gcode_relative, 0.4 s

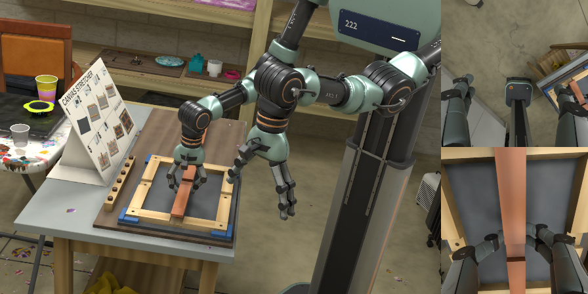R 428 -318 65, 0 -2 -100, 63 -77 2, 27, tips 0 -22 145, 12 22 146, -12 22 146. L 639 93 339, 0 0 -100, 0 -100 0, 126, tips 0 75 145, 12 -74 147, -12 -74 147. Base. Camera 1392 623 891, -68 -58 -45, -69 71 13

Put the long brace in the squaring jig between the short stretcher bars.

T1 G91 G1 X0.9 Y-0.5 Z-4.0 A0.1 B0.0 C0.5 S12.9
